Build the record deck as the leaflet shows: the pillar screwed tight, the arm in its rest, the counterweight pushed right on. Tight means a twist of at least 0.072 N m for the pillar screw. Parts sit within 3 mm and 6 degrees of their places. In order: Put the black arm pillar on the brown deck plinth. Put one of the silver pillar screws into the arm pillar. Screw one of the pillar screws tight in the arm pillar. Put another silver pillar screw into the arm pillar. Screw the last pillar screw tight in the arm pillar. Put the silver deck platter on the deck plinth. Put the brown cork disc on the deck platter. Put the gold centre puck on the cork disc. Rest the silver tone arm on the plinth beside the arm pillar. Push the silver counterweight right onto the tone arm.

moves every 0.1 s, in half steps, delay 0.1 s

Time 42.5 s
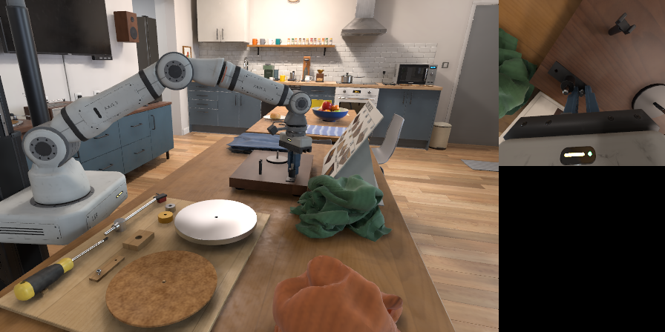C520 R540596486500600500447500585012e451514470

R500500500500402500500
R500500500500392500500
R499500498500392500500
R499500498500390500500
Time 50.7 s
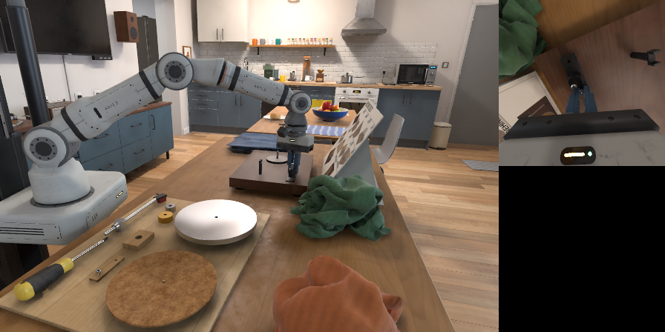C520 R540596486499600500426500567008e451515470

R500498500499566498500
hold
hold
R500500500500492500500
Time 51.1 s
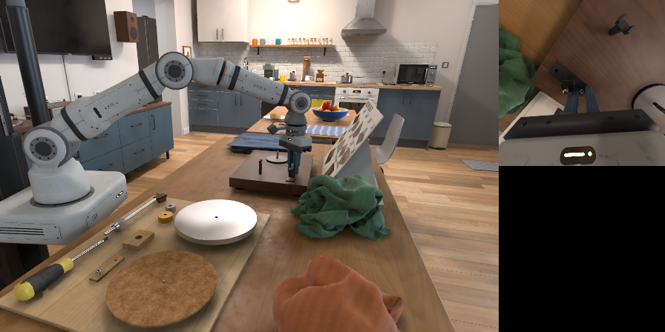C520 R540595486500600500448500586013e451514470

R500500500500456500500
R500500500500416500500
R499500498500396500500
R499500498500392500500
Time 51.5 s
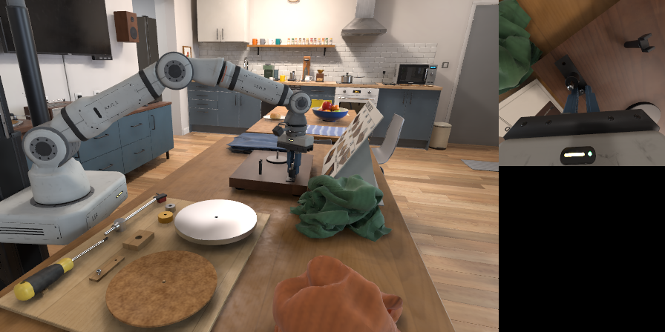C520 R540595486500600500419500559013e451514470

R500500500500390500500
R498500501500390500500
R498498501500392500500
R500498500498398501500
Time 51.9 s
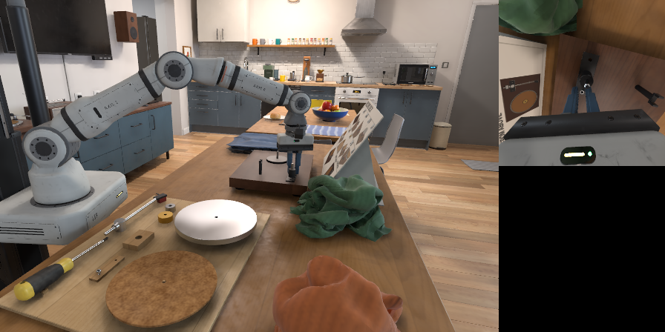C520 R540596486500600500401500485013e451514470

R500500500498434501500
R500500500500474500500
hold
R499500498500500500495
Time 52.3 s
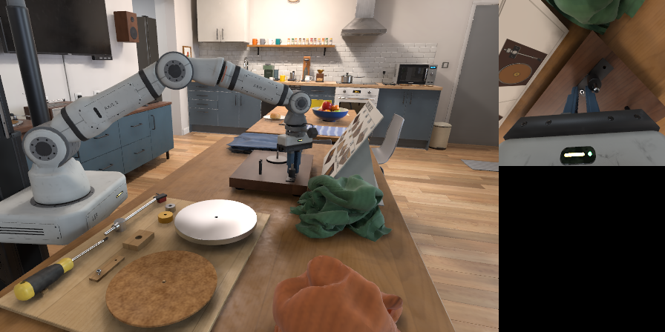C520 R540595486501600500415500448013e451514470

hold
hold
hold
R500498500500500500497
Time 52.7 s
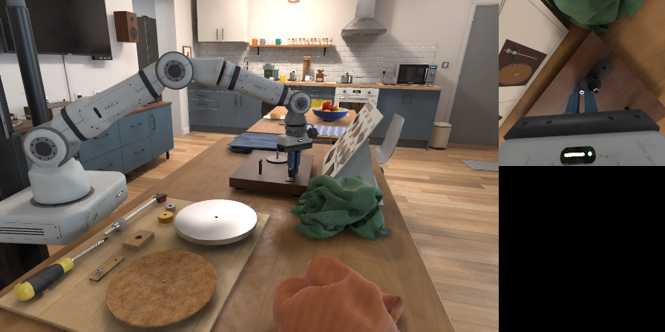C520 R540596486500600500415500448008e451514470

hold
R500498500500508500500
R500498500500544500500
R500498500500584500500
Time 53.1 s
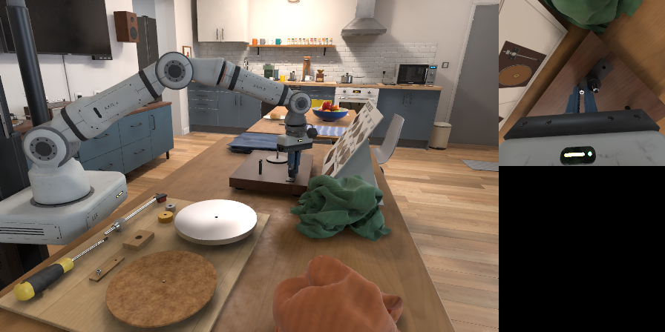C520 R540596486500600500412500452008e451514470

R500498500500604500500
R500498500500608500500
R501498502502610499500
R501498502502610499500
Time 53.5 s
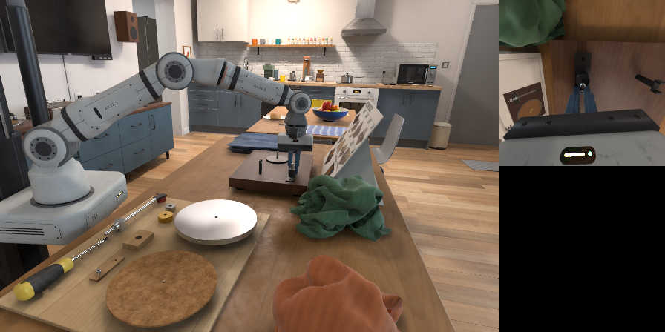C520 R540596486500600500403500524008e451515470

R501498502500610500500
R501498502500602500505
R501498502499566498500
hold
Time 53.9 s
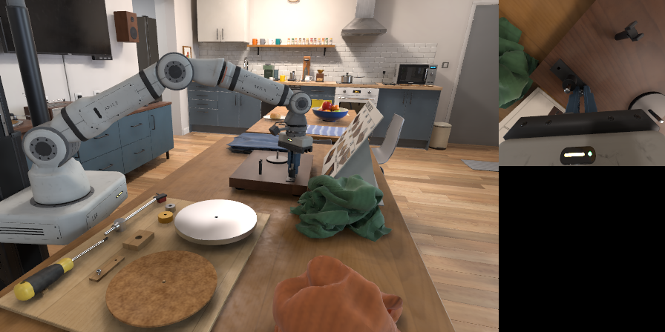C520 R540596486500600500444500583008e451515470

R500500500500504500500
R499500498500492500500
R499500498500456500500
R498498501500416500500
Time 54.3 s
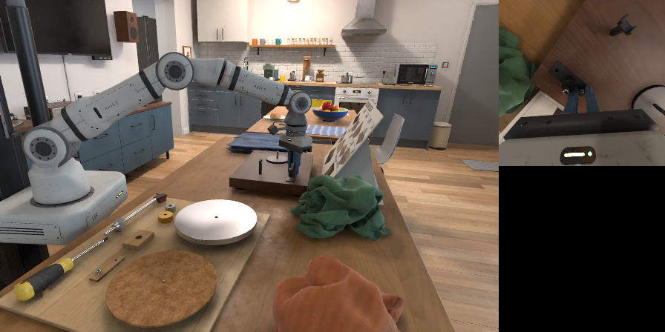C520 R540596486500600500444500583013e451515470

R498500501500396500500
R500500500500392500500
R500500500500390500500
R500500500500390500500
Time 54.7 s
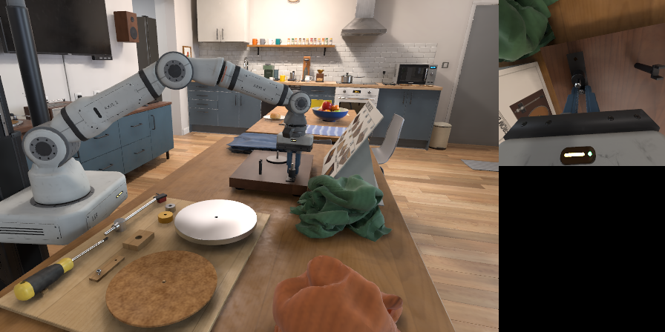C520 R540595486500600500403500524013e451514470

R500500500500390500500
R500498500500398500500
R499498498500434500500
hold
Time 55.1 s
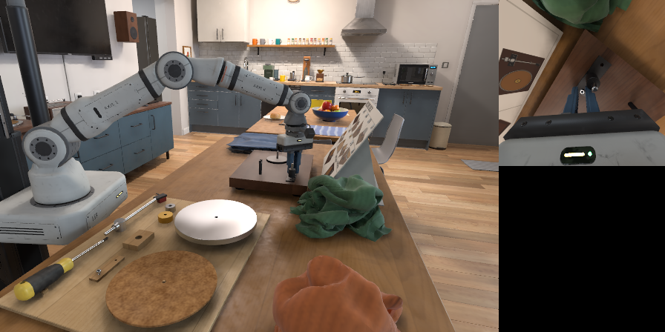C520 R540595486501600500414500450013e451514470

hold
R500500500500500500495
hold
hold
hold
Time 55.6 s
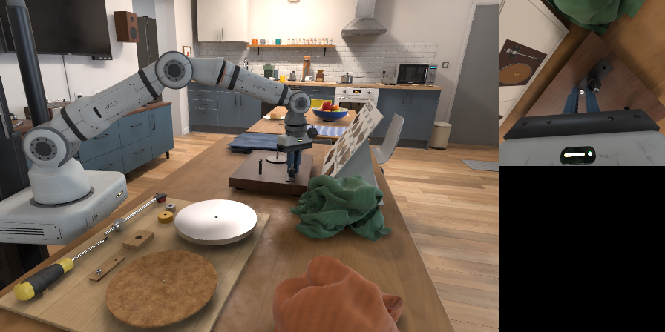C520 R540596486501600500415500448010e451514470

R500500500500508500497
R500500500500544500500
R500498500500584500500
R500500500500604500500
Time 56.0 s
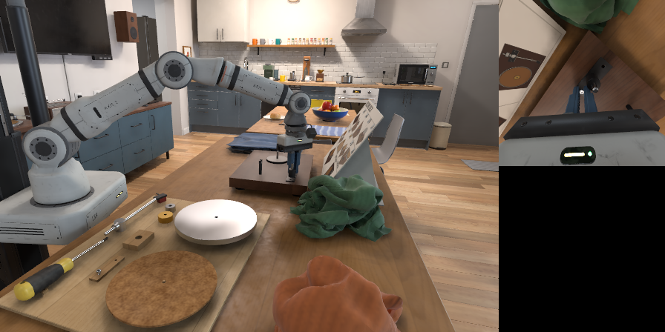C520 R540596486501600500409500459008e451514470

R500500500500608500500
R500500500500610500500
R500498500500610500500
R500498500500610500500
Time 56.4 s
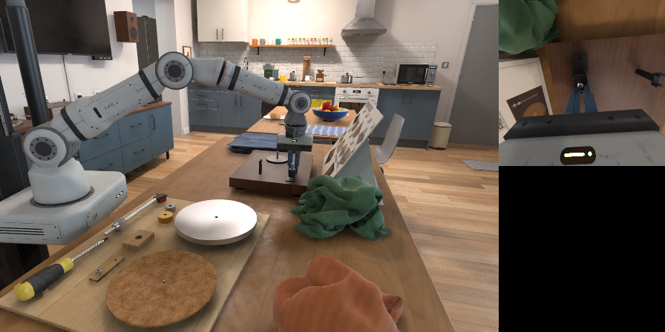C520 R540596486500600500406500533008e451514470

R500498500502602499505
R500498500502566499500
hold
hold
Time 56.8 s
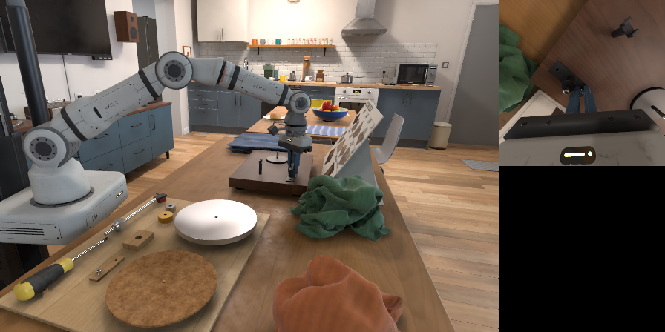C520 R540595486500600500448500586013e451514470

hold
hold
R500500500500456500500
R500500500500414500500
R500500500500392500500
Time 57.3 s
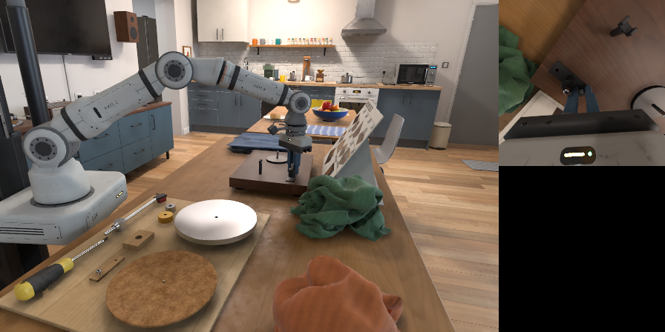C520 R540595486500600500439500579013e451514470

R500500500500390500500
R500500500500390500500
R498500501500392500500
R498500501500392500500
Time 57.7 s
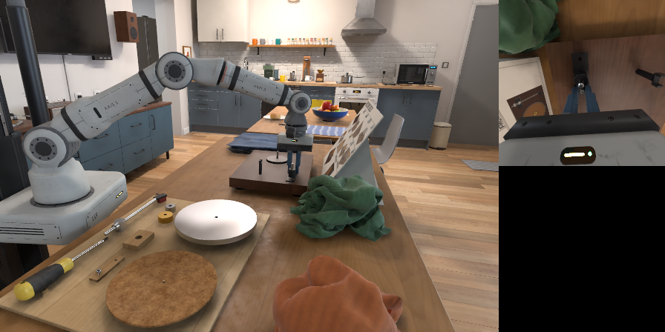C520 R540596486500600500400500504013e451514470

R500498500500398500500
R500498500500434500500
R499500498500474500500
hold
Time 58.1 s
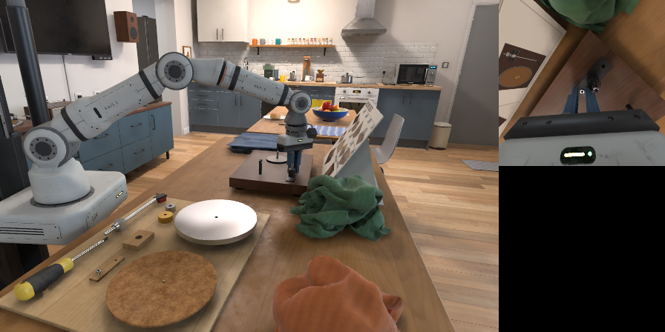C520 R540595486500600500414500450013e451514470

R500500500500500500495
hold
hold
hold
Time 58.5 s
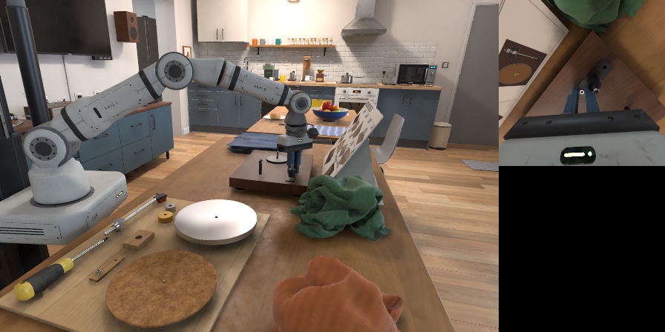C520 R540596486500600500415500448009e451514470

R500498500500500500497
hold
R500498500500508500500
R500498500499544498500
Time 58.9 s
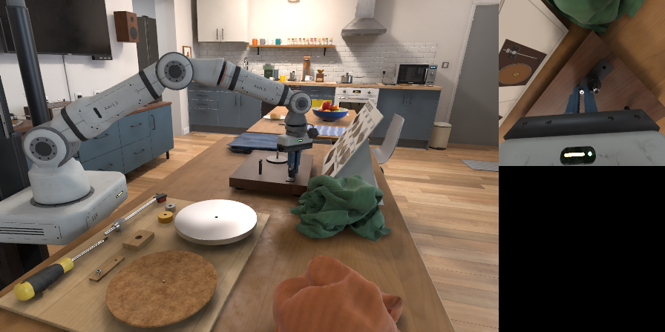C520 R540596486500600500415500448008e451514470

R500498500499584498500
R500498500500604500500
R500498500500608500500
R500498500500610500500
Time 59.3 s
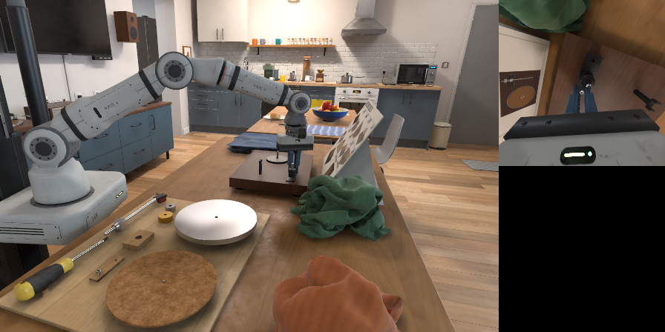C520 R540596486500600500400500504008e451514470

R500498500500610500500
R500498500502610499500
R500498500500602497505
R500498500500566500500
